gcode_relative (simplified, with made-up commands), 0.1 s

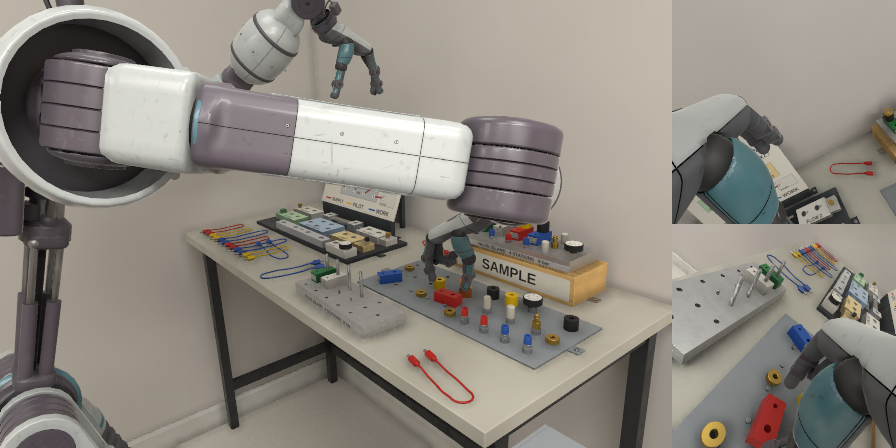R 698 -185 914, -1 0 -100, -9 100 0, 42, tips 21 15 153, 21 101 155, 8 54 93. L 753 158 1326, 0 0 -100, -100 0 0, 119, tips 22 14 152, 30 -130 154, 6 -130 154. Camera -126 -869 1372, 58 76 -29, 78 -62 -7

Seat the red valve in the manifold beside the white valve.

T1 G91 G1 X-0.5 Y0.1 Z-0.4 A0.0 B0.0 C0.0 S42.7
